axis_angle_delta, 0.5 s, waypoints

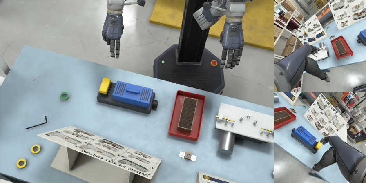R 402 -421 1086, 0 0 -100, 99 -12 0, 96, tips 15 -12 123, 24 106 124, 6 106 126, -10 40 66, -21 39 60. L 476 -4 1141, 0 0 -100, -100 0 0, 96, tips 15 12 123, 21 -106 124, 4 -106 125, -13 -107 122, -28 -104 102. Camera 1210 -299 2165, -48 -3 -88, -4 100 -1

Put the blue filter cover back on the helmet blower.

right position: -4.0 -1.7 0.9; rotation: -0.10 0.15 0.98 1.7; thumb: 0.0 0.0 0.0; index: 0.0 0.0 0.0; middle: 0.0 0.0 0.0; little: 0.0 0.0 0.0
left position: 0.1 0.0 0.0
